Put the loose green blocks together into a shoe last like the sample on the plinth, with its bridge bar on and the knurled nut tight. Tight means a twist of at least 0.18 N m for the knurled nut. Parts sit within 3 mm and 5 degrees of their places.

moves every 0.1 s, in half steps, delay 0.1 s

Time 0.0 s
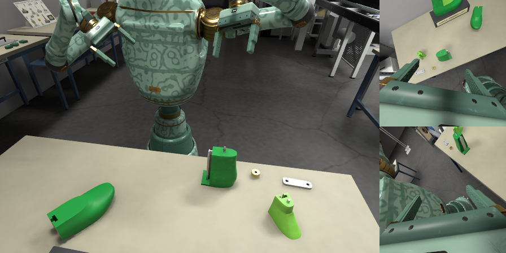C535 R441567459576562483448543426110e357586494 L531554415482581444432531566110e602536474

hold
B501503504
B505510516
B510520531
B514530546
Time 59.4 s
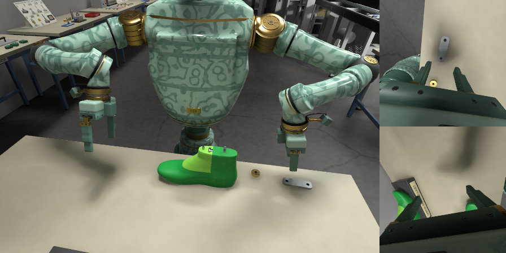C535 R434607379495594467521533592110e381563442 L582629377521598493474499403055e633568415

L517520500499500492500
L509512501
L504506500
hold
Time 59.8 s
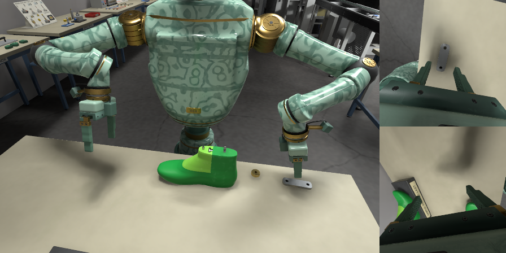C535 R434607379495594467521533592110e381563442 L585634376525596493474500403055e633569416

hold
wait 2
L500506500
L504516500
L508530499498500501500
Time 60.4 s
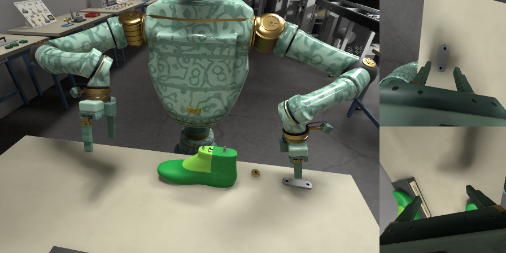C535 R434607379495594467521533592110e381563442 L585635376525596493474499403055e633569416

L510540498
L512544498
L512542498
L510534498
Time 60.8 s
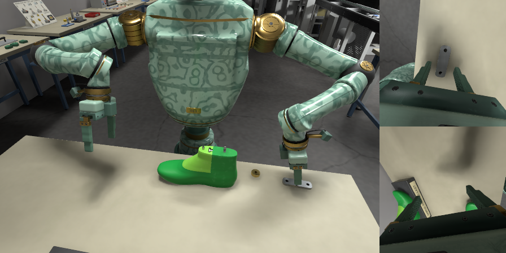C535 R434607379495594467521533592110e381563442 L587642375525597492474499403055e633572417

L506526500
L504518500
L504514499
L504508499
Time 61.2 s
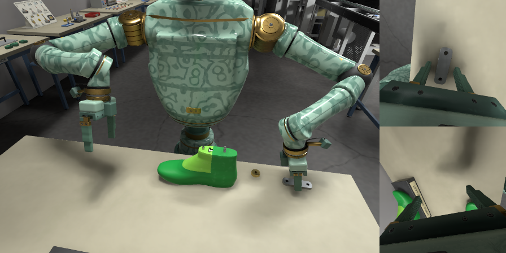C535 R434607379495594467521533592110e381563442 L589648375525597492474499403055e632574418

hold
hold
L501498502500500500460
L501498502500500500460
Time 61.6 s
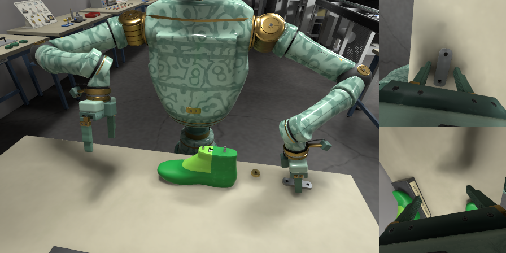C535 R434607379495594467521533592110e381563442 L589649375525597492474499403054e632574418

L500500500500500500460
L498500501
hold
hold
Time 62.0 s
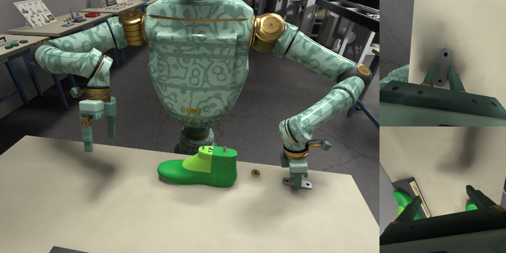C535 R434607379495594467521533592110e381563442 L589649375525597492474499403029e632574418

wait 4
L500502500
hold
hold
L500488500
L500474500500502500500
L496448500500512500500
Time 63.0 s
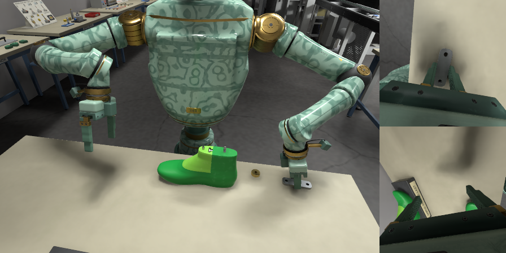C535 R434607379495594467521533592110e381563442 L589649375525597492474499403029e632574418

L487430500500524500500
L475422501500544500500
L465424498502562499500
L459430498502572499500
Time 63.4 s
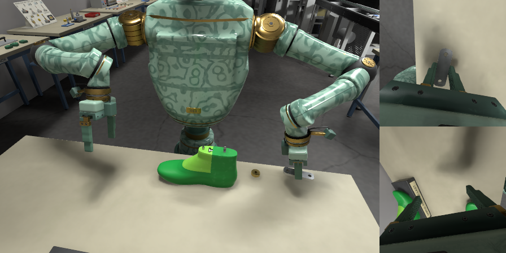C535 R434607379495594467521533592110e381563442 L585634375522596486452498412029e635567418

L457434499502574499500
L456436501502574499500
L453440500500576500500
L449446502500576500500
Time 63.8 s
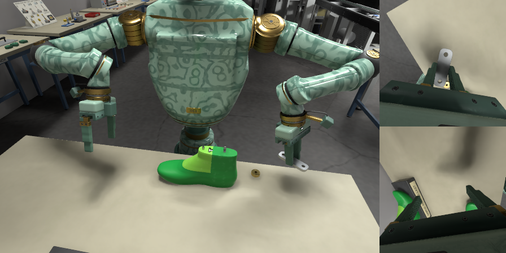C535 R434607379495594467521533592110e381563442 L576620375513596477414500449029e635562416

L446450503500576500500
L440454505500576500500
L437460504500576500500
L434468505499576498500
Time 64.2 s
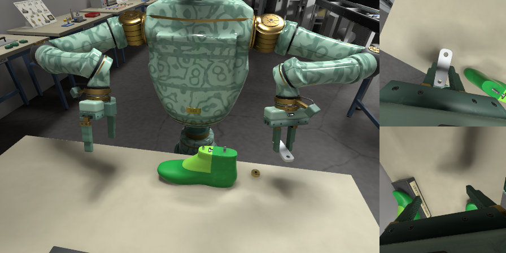C535 R434607379495594467521533592110e381563442 L566611375502596472400500496029e634561414

L432472506500576500500
L428478507500576500500e473494463
L424482509500576500500e468494459
L423486511498574501500
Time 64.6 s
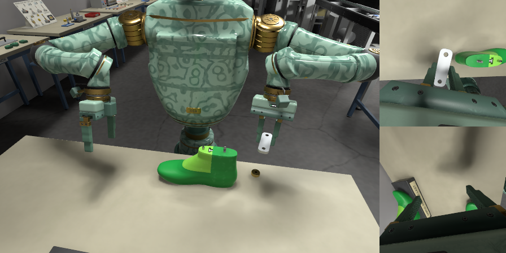C535 R434607379495594467521533592110e381563442 L552605377488596475413502549029e629560407

L421488512499576503500
L421490512501576502500
L423490511500576500500
L426492513498574501500
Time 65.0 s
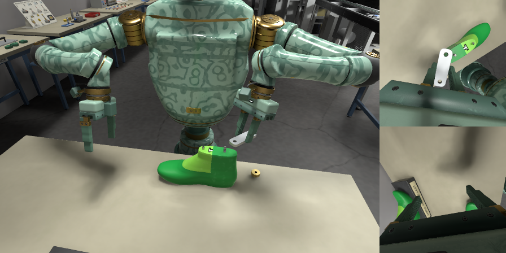C535 R434607379495594467521533592110e381563442 L536603379477596484451502587029e620560397

L432498512499570503500
L446508509499562503500
L460516508499552503500
L477518506501538502500
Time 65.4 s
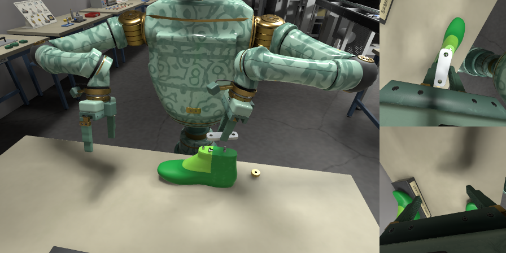C535 R434607379495594467521533592110e381563442 L521603381471596498504504600029e608560389

L487514505500524500500
L492510503500514500500
L494506502500508500500
hold
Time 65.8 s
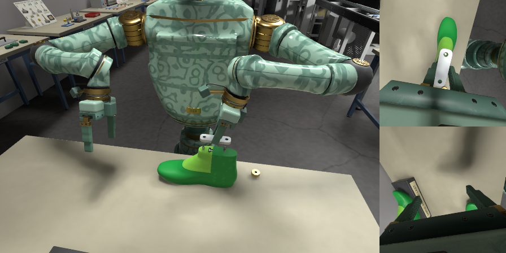C535 R434607379495594467521533592110e381563442 L518606382471596502520504598029e606561388

hold
hold
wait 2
L503506501
L503514501
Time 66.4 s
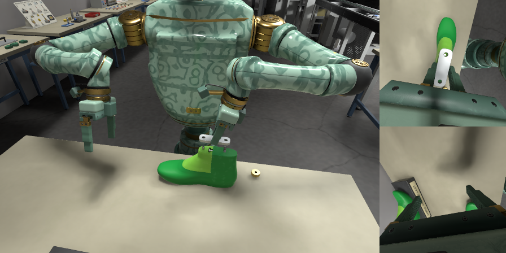C535 R434607379495594467521533592110e381563442 L518606382471596503521503598029e605561388

L503522501499500503500
L501524502
L501522502
L501518502
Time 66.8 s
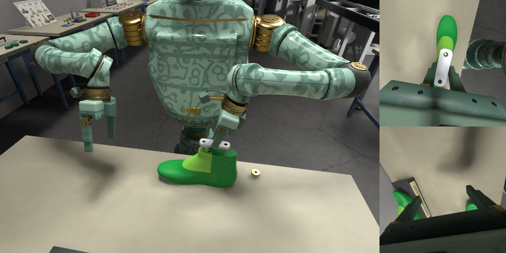C535 R434607379495594467521533592110e381563442 L518611382470595503521504598029e606563389

L501516502
L501516502
L502514499
L500512500
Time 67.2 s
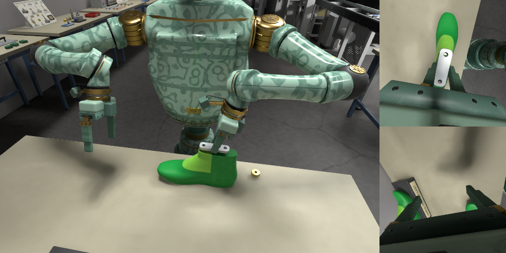C535 R434607379495594467521533592110e381563442 L518615382470595503521504598029e606566389

L500508500
hold
hold
L501504502500500500519
hold
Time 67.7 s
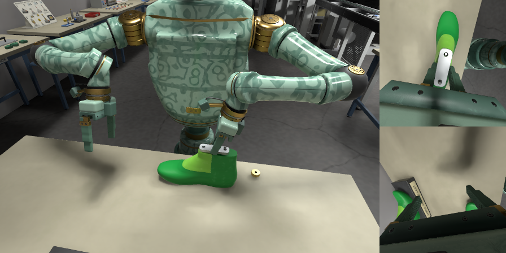C535 R434607379495594467521533592110e381563442 L518615382470595503521504598029e606566389

hold
hold
hold
hold
